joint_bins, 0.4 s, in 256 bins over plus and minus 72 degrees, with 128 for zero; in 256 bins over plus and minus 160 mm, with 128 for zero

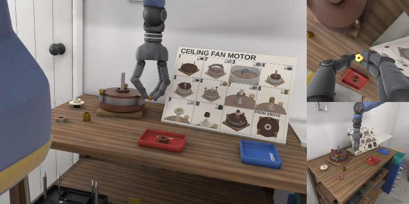R joints 114 28 -126 105 -61 14 -139, 759 -147 110, 0 0 -100, 55 -83 0, 11, tips 0 -18 176, 15 15 178, -15 16 178. Torso joints 683. Base. Camera -189 -428 350, 93 26 -26, 29 -96 7

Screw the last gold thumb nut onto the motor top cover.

128 117 130 112 127 137 119 0 128 128 128 128 128 128 128 128 128 127 128 128 128
